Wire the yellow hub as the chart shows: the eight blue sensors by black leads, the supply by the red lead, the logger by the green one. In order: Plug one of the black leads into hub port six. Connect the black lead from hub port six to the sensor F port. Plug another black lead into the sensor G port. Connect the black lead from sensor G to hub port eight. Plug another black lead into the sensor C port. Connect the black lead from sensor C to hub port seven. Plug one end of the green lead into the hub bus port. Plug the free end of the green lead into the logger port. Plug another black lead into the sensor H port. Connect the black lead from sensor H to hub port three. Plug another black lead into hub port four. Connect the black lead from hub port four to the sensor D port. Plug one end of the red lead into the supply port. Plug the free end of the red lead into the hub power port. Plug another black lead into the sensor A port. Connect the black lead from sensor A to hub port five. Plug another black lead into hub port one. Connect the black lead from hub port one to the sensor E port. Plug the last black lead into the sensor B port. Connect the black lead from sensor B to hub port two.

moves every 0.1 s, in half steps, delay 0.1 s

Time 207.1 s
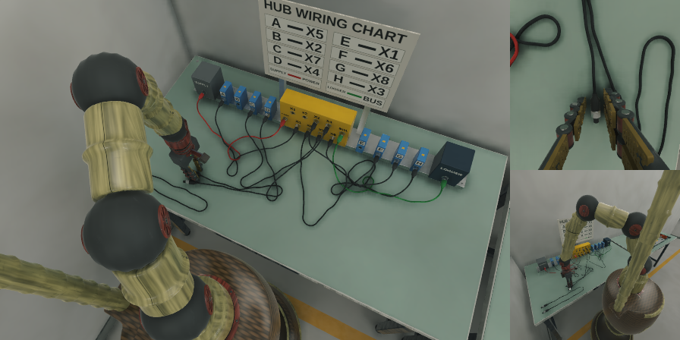C563 R423764383499600499457499410028e434600337

hold
hold
hold
hold
R502494499
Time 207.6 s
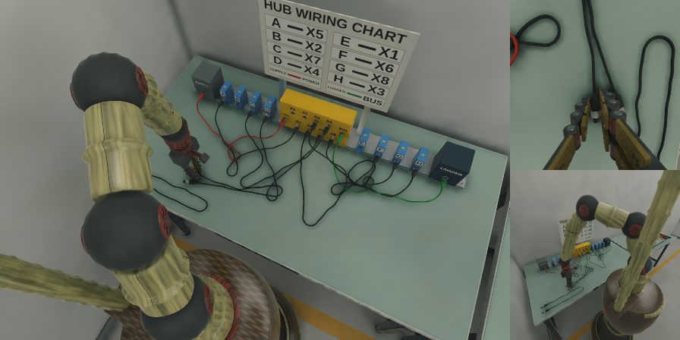C563 R423764383499600499457499410014e434600337

R502478499
R504456500500502500500
R522430504500512500500
R547414511500524500500
R576420523500544500500
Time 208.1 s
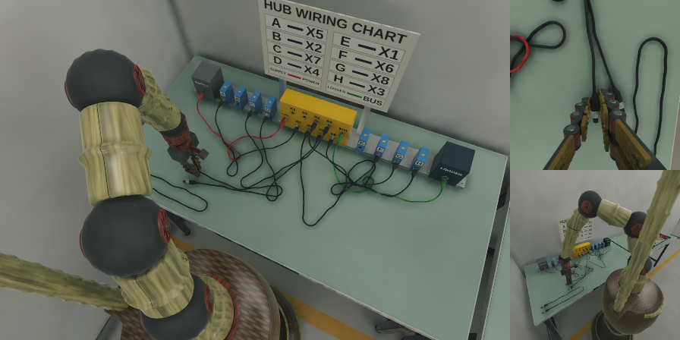C563 R424756383499600500454500411014e436594333

R599434533499560498500
R610450536499566498500
R612454540499568498500
R613456537499570498500
R615452536499570498500
